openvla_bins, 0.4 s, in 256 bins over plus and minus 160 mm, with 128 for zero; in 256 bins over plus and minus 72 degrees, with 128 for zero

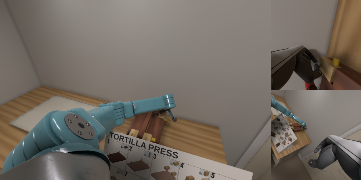R 427 63 -49, 0 86 52, 0 -52 86, 17, tips 15 24 124, 15 69 125, 7 44 74. L 174 134 828, -33 56 76, -67 43 -60, 2, tips 18 -36 104, 18 -60 106, 7 -45 63. Base. Head 60 31. Camera 612, 0 -86 -52

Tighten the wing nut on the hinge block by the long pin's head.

128 128 128 128 128 128 46 128 128 128 128 128 128 128 128 128 128 128 128 128 128 128 31 127 131 129 127 126 129 128 128 137 128 128 128 128 128
